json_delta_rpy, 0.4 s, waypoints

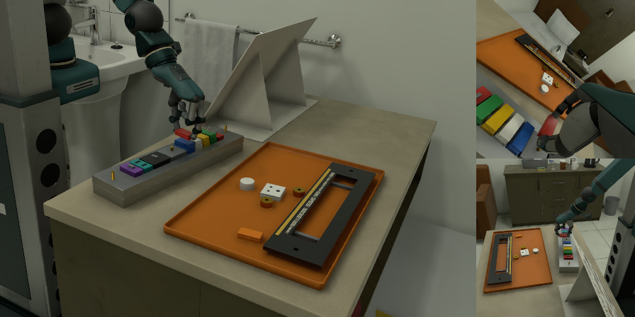R -51 -494 100, -4 2 -100, -19 -98 -1, 22, tips 18 21 124, 16 71 126, 7 45 63. Base. Camera -827 -997 475, 81 39 -43, 46 -89 6

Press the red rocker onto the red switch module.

{"arm": {"position": {"x": -0.4, "y": 0.1, "z": 0.1}, "rotation": {"roll": 0.0, "pitch": -0.1, "yaw": 0.1}, "grip": 0.07, "thumb": {"thumb_x": 2.1, "thumb_y": 23.9, "thumb_z": -6.1}, "index": {"index_x": 2.3, "index_y": -23.0, "index_z": -6.5}}, "base": {"forward": 93.9, "left": 0.1, "turn_left": 0.1}}
